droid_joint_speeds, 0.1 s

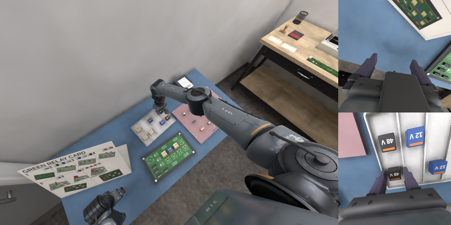R joints 62 13 -92 28 -62 -5 97, 583 -248 888, 0 0 -100, -10 99 0, 46. L joints -27 5 -5 124 14 -97 2, 276 250 960, 0 0 -100, 17 -99 0, 94. Torso joints 627. Base. Camera 209 -38 1739, 34 -27 -90, -61 -79 0

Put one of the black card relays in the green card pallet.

[0.00, 0.00, 0.00, 0.00, 0.00, 0.00, 0.00, 0.78, 0.00, 0.00, 0.00, 0.00, 0.00, 0.00, 0.00, 0.00, 0.000, 0.000, 0.000, 0.00]
